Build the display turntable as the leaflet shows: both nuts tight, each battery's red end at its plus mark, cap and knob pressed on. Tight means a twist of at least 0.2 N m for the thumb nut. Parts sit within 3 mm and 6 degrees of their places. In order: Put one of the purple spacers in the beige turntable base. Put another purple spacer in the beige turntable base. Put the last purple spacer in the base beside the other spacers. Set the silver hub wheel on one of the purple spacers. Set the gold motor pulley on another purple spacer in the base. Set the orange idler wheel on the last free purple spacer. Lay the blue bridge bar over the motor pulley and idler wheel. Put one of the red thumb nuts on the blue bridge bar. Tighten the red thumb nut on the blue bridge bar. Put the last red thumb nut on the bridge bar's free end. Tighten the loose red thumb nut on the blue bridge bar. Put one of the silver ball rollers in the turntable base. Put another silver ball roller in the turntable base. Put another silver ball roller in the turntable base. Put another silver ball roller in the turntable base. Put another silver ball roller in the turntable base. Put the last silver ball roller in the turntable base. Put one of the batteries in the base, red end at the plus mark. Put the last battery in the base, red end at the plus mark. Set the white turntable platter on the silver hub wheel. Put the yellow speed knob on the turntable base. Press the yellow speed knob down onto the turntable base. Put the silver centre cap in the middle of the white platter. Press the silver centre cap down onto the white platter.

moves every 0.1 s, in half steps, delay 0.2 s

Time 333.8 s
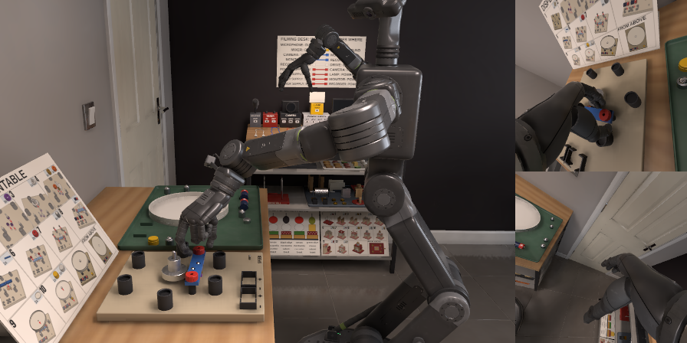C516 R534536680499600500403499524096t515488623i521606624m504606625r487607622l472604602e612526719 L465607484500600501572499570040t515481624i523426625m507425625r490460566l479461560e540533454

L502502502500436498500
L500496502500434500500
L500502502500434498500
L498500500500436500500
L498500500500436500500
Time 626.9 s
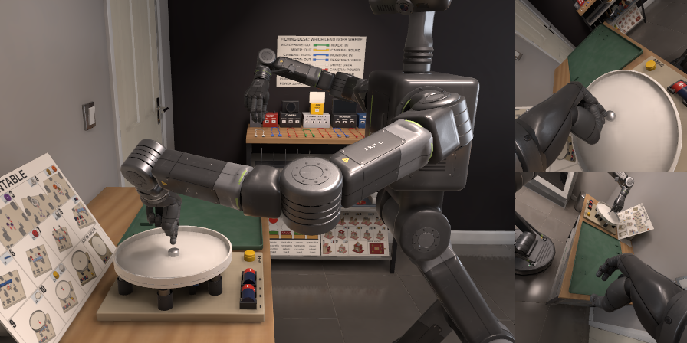C516 R500559643500600500467500406036t515521624i524572625m506572625r490540566l479539560e576531652 L452596468501600498501498400000t521455580i517452625m506457574r490460567l478461559e519552416

L502506498
L502504498
L500504498
L502506498
L502508498
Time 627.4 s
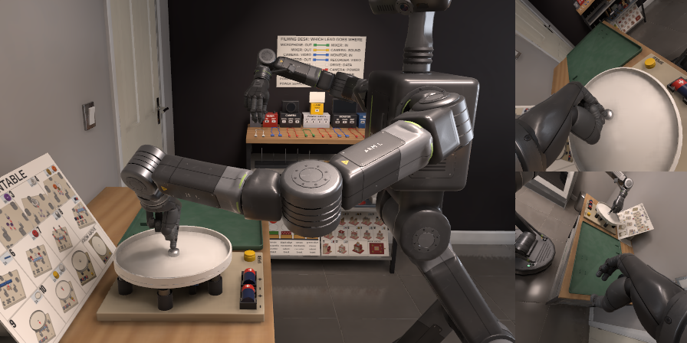C516 R501559643500600500467499406036t515521624i524572625m506572625r490540566l479539560e576531652 L452598468501600498501498400000t521455580i517453624m506457574r490460567l478461559e519553416

L502510498
L502512498
Li500497501
L503514495
Li499496501
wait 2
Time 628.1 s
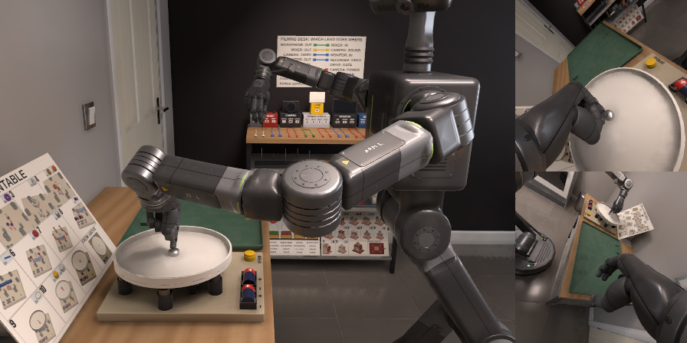C516 R501559643499600500467499406036t515521624i524572625m506572625r490540566l479539560e576531652 L452599468501600499501499400000t521456580i518455623m506457574r490460567l478461559e519553416

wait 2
L501510494i499495502
L501508494
L501502496i499494502
L501496496i499494502
L502490498i499494502
L502486500
L502482500i500501500
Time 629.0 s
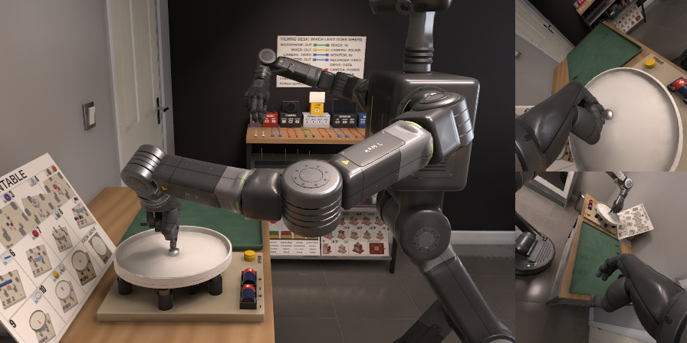C516 R500559642500600500467500406036t515521624i524572625m506572625r490540566l479539560e576532652 L452598468501600498501498400000t521456580i517449625m506457574r490460567l478461559e519552416

L504482499i501503499
L504484497i501504499
L503490495
L501494496
hold
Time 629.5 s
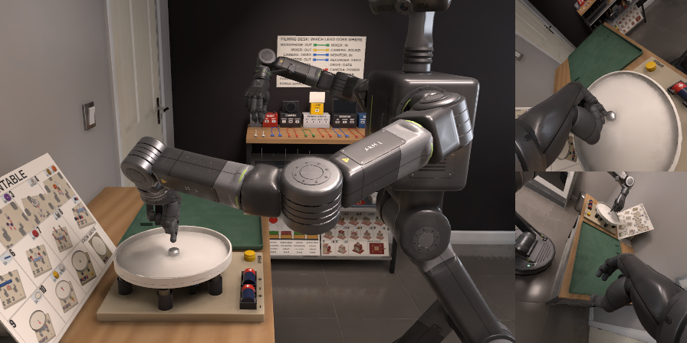C516 R501559643500600500467499406036t515521624i524572625m506572625r490540566l479539560e576531652 L452594468501600498501498400000t521456580i517452625m506457574r490460567l478461559e519551415

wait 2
Lt500500502i499497501
Lt500502518i498483504
Lt497519538i497463503
Lt495542540i498452499
Lt495552523i500460495l501500500
